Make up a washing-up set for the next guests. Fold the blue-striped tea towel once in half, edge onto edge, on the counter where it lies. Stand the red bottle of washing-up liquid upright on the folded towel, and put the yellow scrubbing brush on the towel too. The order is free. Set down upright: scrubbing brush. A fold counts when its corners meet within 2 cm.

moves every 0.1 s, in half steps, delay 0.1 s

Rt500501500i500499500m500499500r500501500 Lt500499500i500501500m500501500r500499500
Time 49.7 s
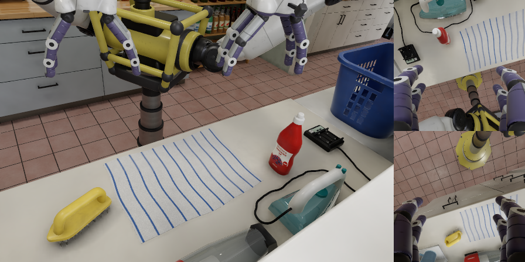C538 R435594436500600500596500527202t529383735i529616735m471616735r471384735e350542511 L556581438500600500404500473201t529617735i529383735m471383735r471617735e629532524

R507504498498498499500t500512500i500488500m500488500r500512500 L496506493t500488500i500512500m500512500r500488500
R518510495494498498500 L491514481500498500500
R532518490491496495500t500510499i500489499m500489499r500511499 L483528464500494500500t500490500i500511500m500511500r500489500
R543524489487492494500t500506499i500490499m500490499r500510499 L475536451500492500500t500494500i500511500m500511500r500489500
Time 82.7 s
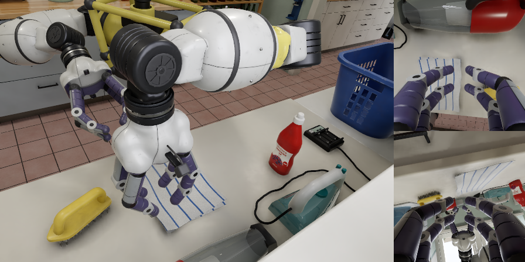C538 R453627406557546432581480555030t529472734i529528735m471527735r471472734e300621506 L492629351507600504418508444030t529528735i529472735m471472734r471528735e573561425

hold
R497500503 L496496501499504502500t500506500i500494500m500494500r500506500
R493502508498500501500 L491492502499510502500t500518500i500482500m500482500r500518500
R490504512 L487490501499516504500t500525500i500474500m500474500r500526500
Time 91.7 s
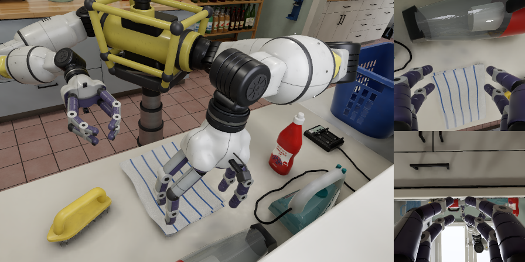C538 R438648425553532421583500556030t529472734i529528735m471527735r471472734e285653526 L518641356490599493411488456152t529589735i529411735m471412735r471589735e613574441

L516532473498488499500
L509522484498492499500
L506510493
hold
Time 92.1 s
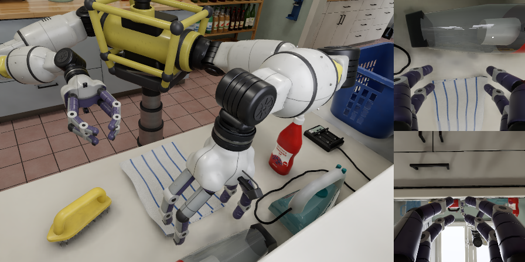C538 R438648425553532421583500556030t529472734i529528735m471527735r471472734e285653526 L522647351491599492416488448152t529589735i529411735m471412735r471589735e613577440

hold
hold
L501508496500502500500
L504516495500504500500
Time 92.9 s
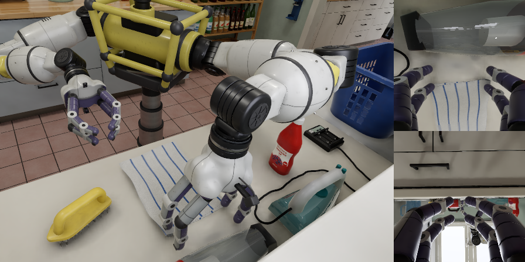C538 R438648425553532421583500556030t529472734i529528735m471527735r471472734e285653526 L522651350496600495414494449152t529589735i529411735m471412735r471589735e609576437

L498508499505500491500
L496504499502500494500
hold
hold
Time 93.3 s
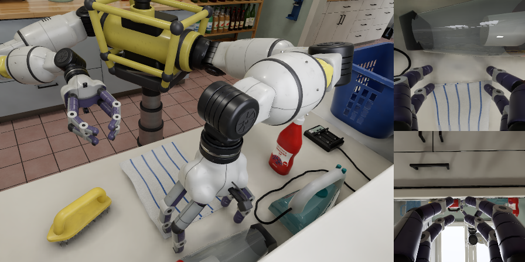C538 R438648425553532421583500556030t529472734i529528735m471527735r471472734e285653526 L522652350501600497414499449152t529589735i529411735m471412735r471589735e605574435

hold
L500500500
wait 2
L500502500
L500508500502500499500
L500510500
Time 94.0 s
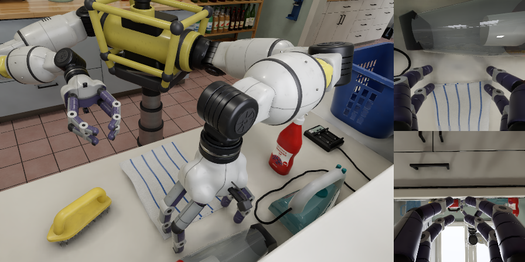C538 R438648425553532421583500556030t529472734i529528735m471527735r471472734e285653526 L522652350501600497414499449152t529589735i529411735m471412735r471589735e605574435

L500510500
hold
L500510500
Lm500499500r500499500
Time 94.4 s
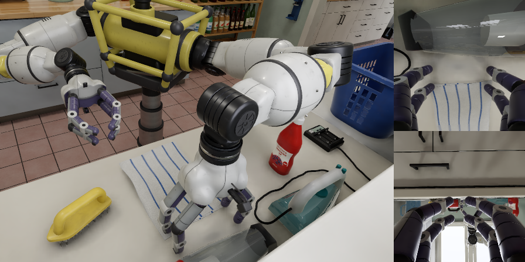C538 R438648425553532421583500556030t529472734i529528735m471527735r471472734e285653526 L522653350501600498414500449152t529589735i529411735m471412735r471589735e605574435

L500508500
hold
hold
hold
Lt500506500i500493500m500493500r500508500
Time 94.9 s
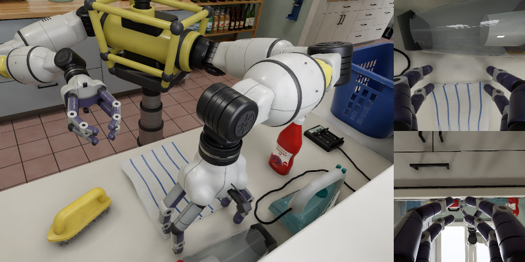C538 R438648425553532421583500556030t529472734i529528735m471527735r471472734e285653526 L522653350501600498414499449152t529589735i529411735m471411735r471588735e605574434

Lm500492500r500509500
Lm500492500r500510500
L502508501m500494499
Lm500499500
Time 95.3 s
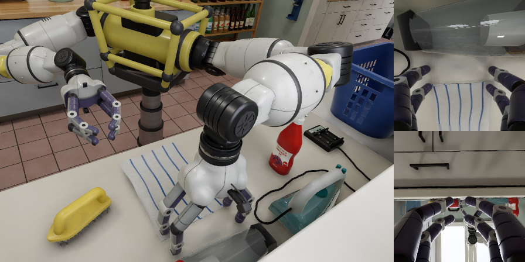C538 R438648425553532421583500556030t529472734i529528735m471527735r471472734e285653526 L522653350500600498414499449164t529595735i529405735m471403735r471596735e605574434

L500508500
Lm500501500
L500508500m500502500
Lm500503500r500500499
hold
L500508500m500503501r500499500
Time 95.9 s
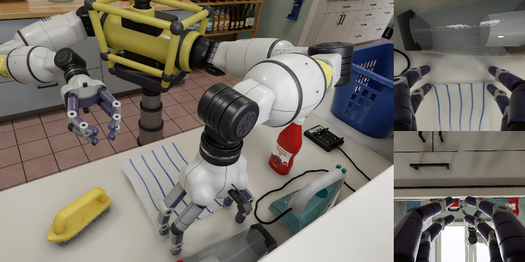C538 R438648425553532421583500556030t529472734i529528735m471527735r471472734e285653526 L522653350500600498414499449164t529595735i529405735m471402734r471598734e605574435

Lm500504501r500498501
L500508500
Lm500504501r500497501
Lm500505501
Lr500496501
Lm500506501
L500496500r500495501
L500486500
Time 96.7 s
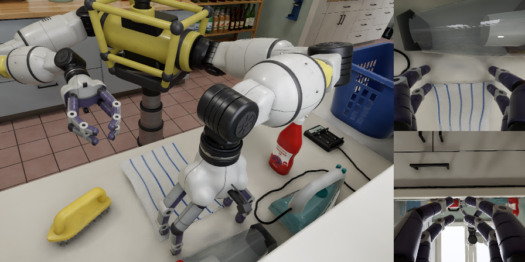C538 R438648425553532421583500556030t529472734i529528735m471527735r471472734e285653526 L522653350500600498414499449164t529595735i529405735m471405734r471597734e605574435

L499470502m500501500
L499452502m500497500r500501500
L500454500
L500476500
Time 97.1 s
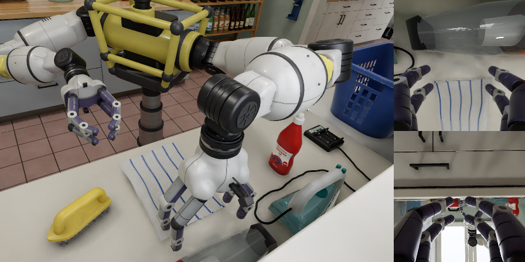C538 R438648425553532421583500556030t529472734i529528735m471527735r471472734e285653526 L522647350501600498414499449164t529595735i529405735m471407735r471594735e604571435

hold
hold
hold
L482488499500508500500t500488500i500511500m500510500r500489500
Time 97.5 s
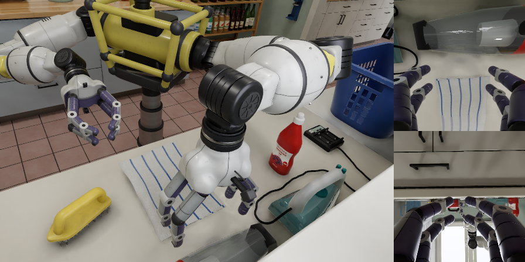C538 R438648425553532421583500556030t529472734i529528735m471527735r471472734e285653526 L522644350501600498414500449164t529595735i529405735m471405735r471595735e603570435

L461474499499516502500e476490489
L438458499499522502500t500490500i500511500m500510500r500489500e461482484
L425450499499528502500t500496500i500511500m500511500r500489500e447472482
L417446499499532502500t500497500i500511500m500511500r500489500e441472481
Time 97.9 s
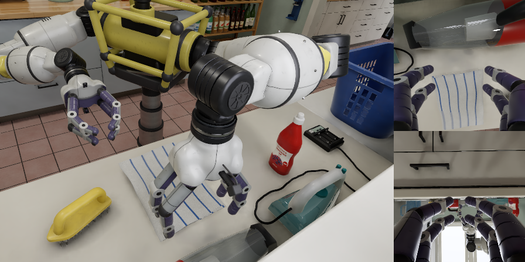C538 R438648425553532421583500556030t529472734i529528735m471527735r471472734e285653526 L514638350499600498409499459142t529583735i529415735m471415735r471584735e598567433

L415444498497532503500t500496500i500511500m500511500r500489500
L416448496497530503500t500493500i500511500m500511500r500489500
L415452498498532506500t500491500i500511500m500511500r500488500
L415460498496532505500t500491500i500512500m500511500r500488500e444484486
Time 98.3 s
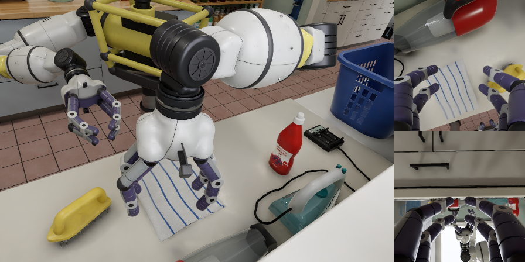C538 R438648425553532421583500556030t529472734i529528735m471527735r471472734e285653526 L495626349497600497402497483123t529578735i529429735m471428735r471570735e584560429

L421470498493532504500t500492500i500512500m500512500r500488500e450492486
L421480498491532504500t500489500i500505500m500505500r500495500e458494488
L423490499493532504500t500489500i500505500m500505500r500496500
L429496500492532506500t500495500i500501500m500501500r500499500
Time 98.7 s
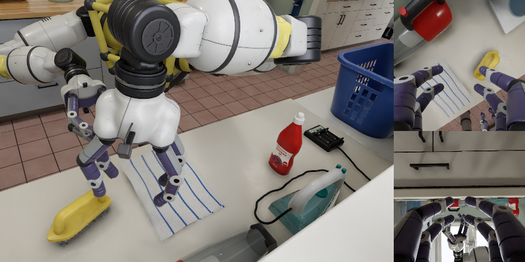C538 R438648425553532421583500556030t529472734i529528735m471527735r471472734e285653526 L477619349494600495401495509098t529566735i529442735m471441735r471557735e571558426

L429498500490532505500t500495499i500514498m500514498r500487498
L432502499490532505500t500495500i500502500m500503500r500498500
L430504498490532505500t500491499i500511498m500511498r500490498e472510488
L434510498492532506500t500498500i500495500m500496500r500505500e473514486
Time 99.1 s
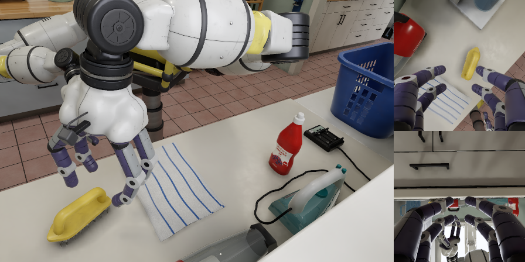C538 R438648425553532421583500556030t529472734i529528735m471527735r471472734e285653526 L460618348490599492406494535081t529557734i529450734m471450734r471550734e562557424

L440516499494530505500i500496500m500496500r500505500e470512487
L455526497499526502500e473518486
L476538497504520499500r500503501e477522485
L493538496504514499500e489518488
